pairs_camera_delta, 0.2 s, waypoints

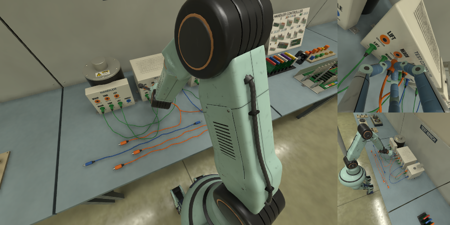R -71 -133 753, -16 -32 93, 80 -60 -7, 10, tips 0 -15 147, 8 4 144, -12 9 147. Base. Head -22 55. Camera 670, 0 -57 -82

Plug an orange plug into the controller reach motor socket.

position x=-1 y=-2 z=+3 rotation rx=+2.0 ry=-1.0 rz=-0.5 grip=-10 thumb thumb_x=+0 thumb_y=+9 thumb_z=-4 index index_x=-2 index_y=-2 index_z=-1 middle middle_x=+8 middle_y=-12 middle_z=-6
